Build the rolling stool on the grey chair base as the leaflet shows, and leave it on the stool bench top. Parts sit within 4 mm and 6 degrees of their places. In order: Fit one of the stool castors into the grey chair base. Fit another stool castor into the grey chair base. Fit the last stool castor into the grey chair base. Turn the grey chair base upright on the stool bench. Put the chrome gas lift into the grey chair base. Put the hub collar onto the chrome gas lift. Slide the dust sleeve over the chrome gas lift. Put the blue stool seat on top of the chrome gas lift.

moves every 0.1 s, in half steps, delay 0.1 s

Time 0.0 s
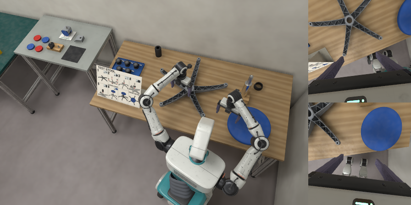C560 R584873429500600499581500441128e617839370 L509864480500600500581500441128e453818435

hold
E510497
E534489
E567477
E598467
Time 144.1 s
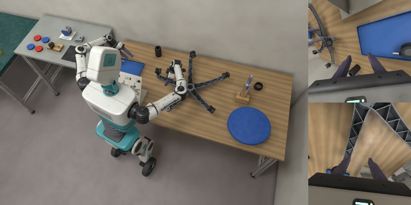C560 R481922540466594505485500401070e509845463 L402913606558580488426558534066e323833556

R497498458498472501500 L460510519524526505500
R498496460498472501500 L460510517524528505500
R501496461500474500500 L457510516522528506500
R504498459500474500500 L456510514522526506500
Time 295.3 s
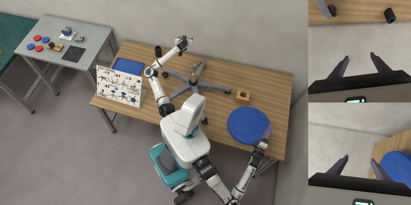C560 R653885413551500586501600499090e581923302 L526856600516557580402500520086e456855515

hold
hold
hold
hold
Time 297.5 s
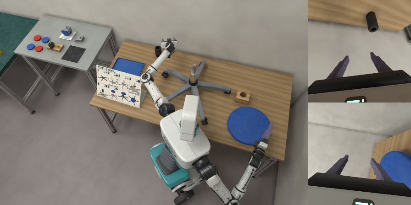C560 R653885412551500586501600499090e582923302 L489886628494551586400500494086e447869512

L442546548506488499500
L444548548504488499500
L446550545504490499500
L446558537502494500500
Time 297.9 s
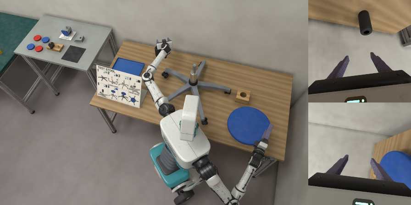C560 R653885412551500586501600499090e581923302 L476897639486548587401500484086e449868513

L450564528500496500500
L460560522
L469550516
L479534508
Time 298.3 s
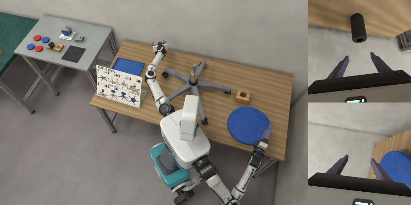C560 R653885413551500586501600499090e581923302 L466910645484547587402500482086e454866515

L490518502
L498508500
hold
hold
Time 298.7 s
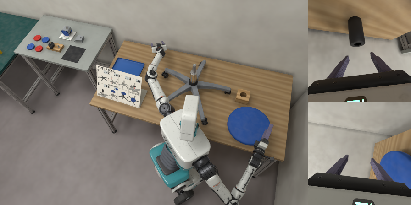C560 R653885413551500586501600499090e581923302 L464914646484547587402500482086e455866516

hold
L500502500
L500506500
L502518502
L503530506
Re500500500 L504540507e524512510
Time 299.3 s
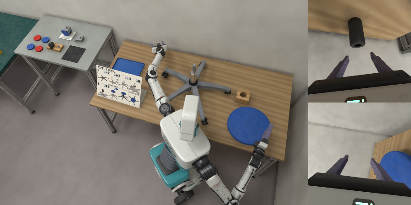C560 R653885412551500586501600499090e581923302 L464917646484547587402500482086e458866517

L501546506
L499548504
L501544504
L498542502e525526503
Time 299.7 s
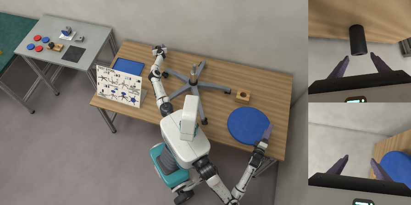C560 R653885413551500586501600499090e582923302 L464925648484547587402500482086e463869518

L498538500
L498532500
L500526500
L502516498
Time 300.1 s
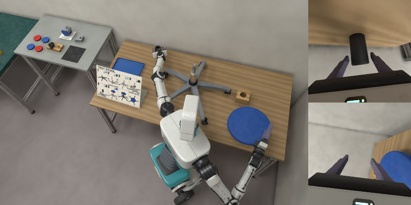C560 R653885413551500586501600499090e581923302 L464934648484547587402500482086e468875519

L500508498
hold
hold
hold
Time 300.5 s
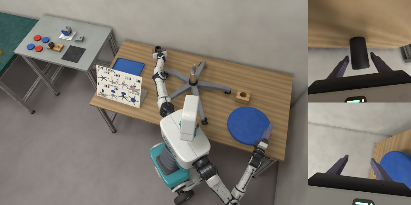C560 R653885412551500586501600499090e581923302 L464936648484547587402500482086e470876519

L500500500500500500460
L500500500500500500460
L500500500500500500460
L500498500500500500460
L500500500500500500490
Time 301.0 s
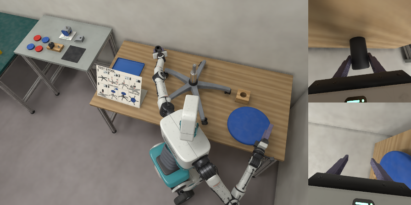C560 R653885412551500586501600499090e581923302 L464936648484547587402500482062e470876519

L500500500500500500490
L500500500500500500490
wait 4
L500496500
L502490500
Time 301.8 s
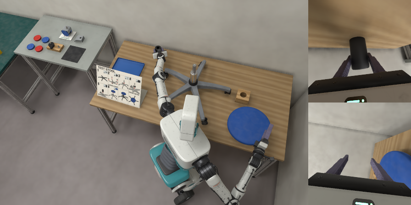C560 R653885413551500586501600499090e581923302 L464936648484547587402500482062e470876519

L502476498
L500460498
L501446496
L505440493
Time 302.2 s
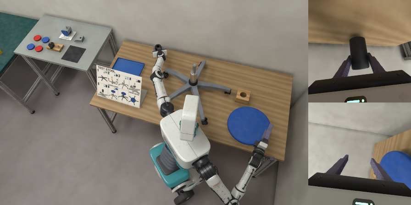C560 R653885413551500586501600499090e581923302 L464928647484548587402500482062e463871518

L513436491502504500500
L522434488502506500500
L535434483500510500500
L549436478500514500500
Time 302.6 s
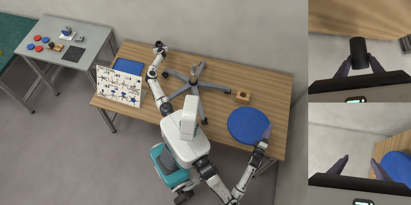C560 R653885413551500586501600499090e581923302 L469913644488547587401500486062e453867515

L558436474502514500500
L560434472502514500500
L557434470500516500500
L555434471500516500500
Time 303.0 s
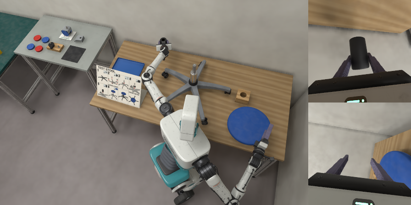C560 R653885413551500586501600499090e581923302 L480901639497547588400500496062e448868512

L559432470500516500500
L563432469500516500500
L561434470500514500500
L557436470500514498500
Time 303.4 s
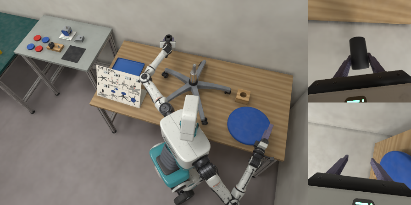C560 R653885412551500586501600499090e581923302 L495884631508547588400500509062e446867511

L557438470500516498500
L557438466500516500500
L553440457500518500500
L549444448500520500500
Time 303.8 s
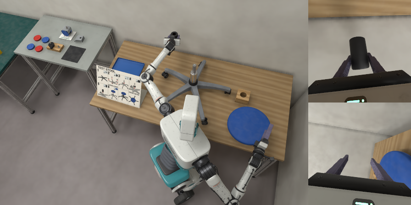C560 R653885413551500586501600499090e581923302 L506872624518547586402500520062e447866512

L543448439500520500500
L542452433500522500500
L541452429500524500500
L541452429500524500500
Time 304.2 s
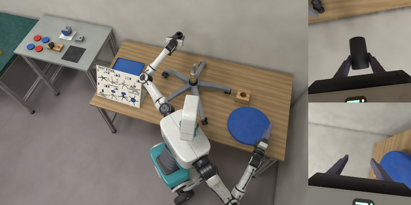C560 R653885413551500586501600499090e581923302 L516860609532547583407500536062e445867511

L541452429498522500500
L541454429498522500500
L541454429500522500500
L541454429500522500500
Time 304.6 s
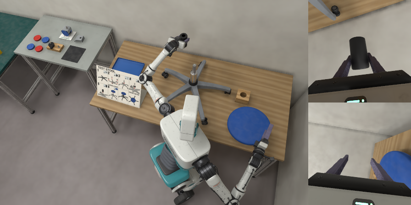C560 R653885413551500586501600499090e581923302 L525850593545547576414500551062e445866510

L541454429498522500500
L541454427498524498500
L537456428500524498500
L531460429500526500500
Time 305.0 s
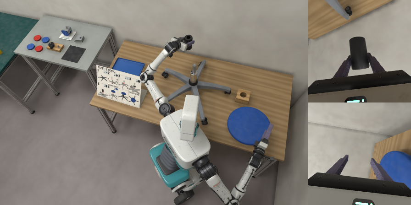C560 R653885412551500586501600499090e581923302 L533839577558547567424501565062e447864512

L525470432500528500500
L518482435500528500500
L510490437500530500500
L508492437500530500500
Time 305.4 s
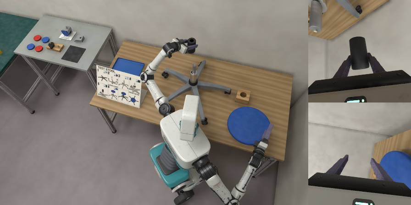C560 R653885413551500586501600499090e581923302 L538834561570547553439500580062e448863512

L510494437500530500500
L510494435498530500500
L510494435498530500500
L510496437500530500500
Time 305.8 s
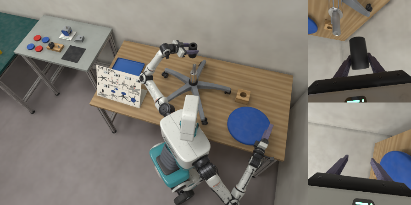C560 R653885413551500586501600499090e581923302 L540832547581547536459500591062e446864511

L511500441500528500500
L512504445500526500500
L513508453500522500500e498508502
L511510463500516500500
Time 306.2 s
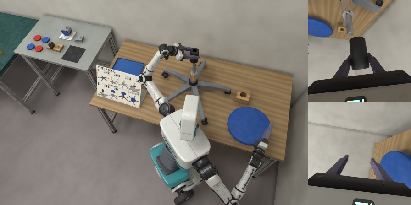C560 R653885413551500586501600499090e581923302 L542833534586547519479500598062e445865511

L508506478498510500500
L504502489
L501502496500502500500
hold
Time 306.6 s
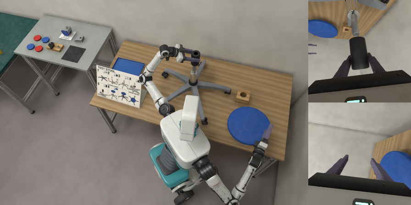C560 R653885413551500586501600499090e582923302 L544834529587547513485500599062e445865511

hold
hold
L498504500
L496510501
L498514500
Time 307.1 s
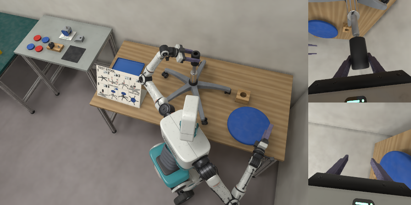C560 R653885412551500586501600499090e582923302 L543835529587547513485500599062e444866510

L500520500
L500526500
L500528500
L500532500
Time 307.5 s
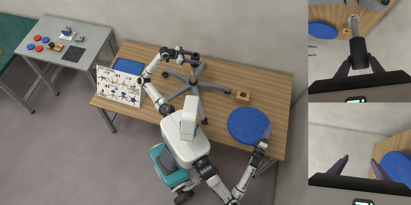C560 R653885413551500586501600499090e582923302 L543840530587547513485500599062e440869508

L502534500
L500536498
L498538498
L498540500
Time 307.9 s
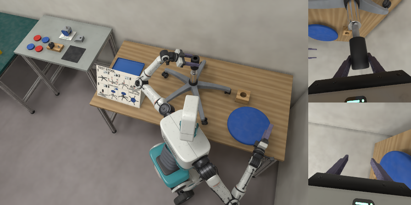C560 R653885413551500586501600499090e582923302 L543847529587547513485500599062e437871505

L500538500
L500536500
L498532500
L498526500e492514491
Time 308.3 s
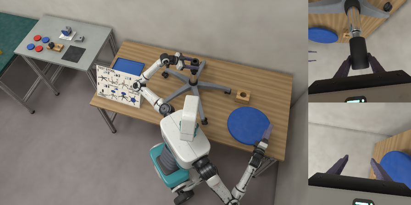C560 R653885412551500586501600499090e582923302 L543856529587547513485500599062e432874501

L498520500
L500514502
L500510500
hold
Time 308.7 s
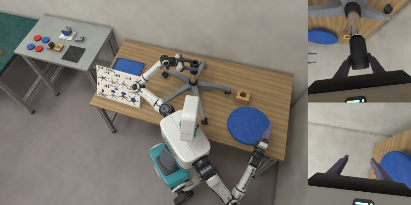C560 R653885412551500586501600499090e582924302 L543860530587547513485500599062e430876499

hold
hold
L502502498
L502504498
L500506498
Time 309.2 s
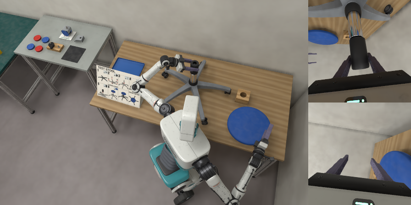C560 R653885412551500586501600499090e582924302 L543861529587547513485500599062e430876499

L498504498
hold
hold
L500500500
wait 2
L500502500
L500504500
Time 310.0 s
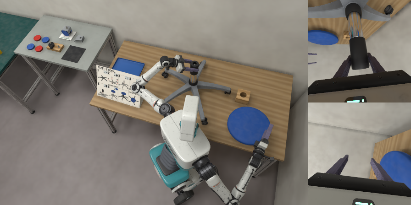C560 R653885413551500586501600499090e582924302 L543861529587547513485500599062e429877498

L500506500
L502506500
L502506500
L500506500
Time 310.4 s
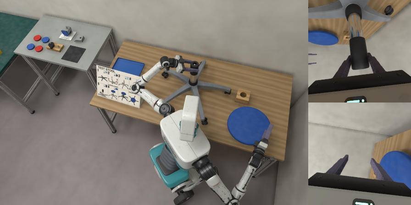C560 R653885413551500586501600499090e582924302 L543863529587547513485500599062e429877498

L500506500
L500506500
hold
L500502500
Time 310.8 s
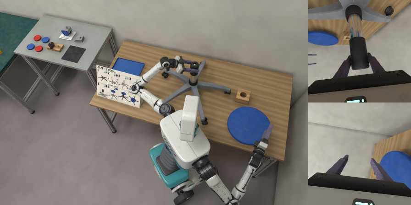C560 R653885413551500586501600499090e582924302 L543864529587547513485500599062e428877497

hold
hold
hold
L498502500
L498504500
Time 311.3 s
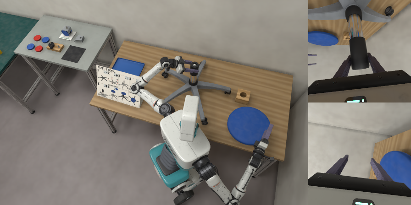C560 R653885412551500586501600499090e582924302 L543864529587547513485500599062e428877497

L500506500
L500506500
L500506500
L500506500
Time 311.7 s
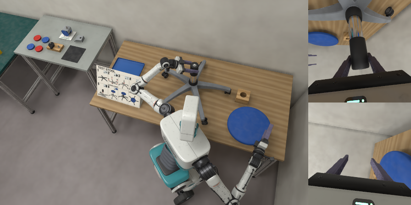C560 R653885413551500586501600499090e582924302 L543865529587547513485500599062e428877496

L500506500
L500506500
L500504500
L500502500
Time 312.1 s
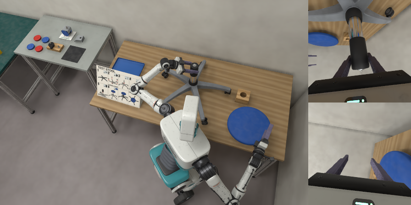C560 R653885413551500586501600499090e582924302 L543867529587547513485500599062e427878496

hold
hold
L500504500
L500508500
L500512500
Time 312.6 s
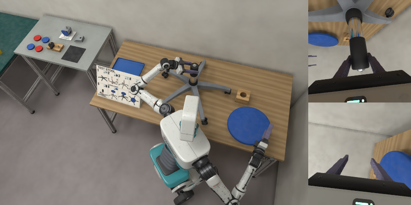C560 R653885413551500586501600499090e582924302 L543868529587547513485500599062e427878495

L500516498
L500522498
L500526500
L500528500
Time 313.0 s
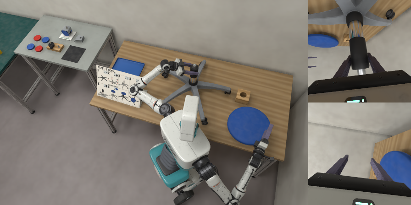C560 R653885412551500586501600499090e582924302 L543872529587547513485500599062e425879493

L500530500e494512489
L500530500
L500530500
L500530500
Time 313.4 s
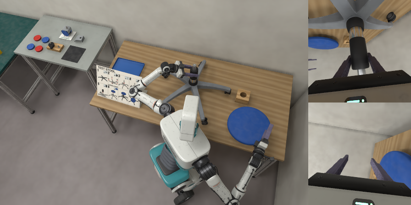C560 R653885413551500586501600499090e582924302 L543879529587547513485500599062e423881490

L500526498
L500522498
L500518500
L500512500
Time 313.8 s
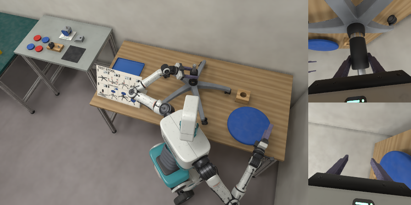C560 R653885413551500586501600499090e582924302 L543884529587547513485500599062e422881489

L500508500
hold
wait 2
L498502500
L498506500
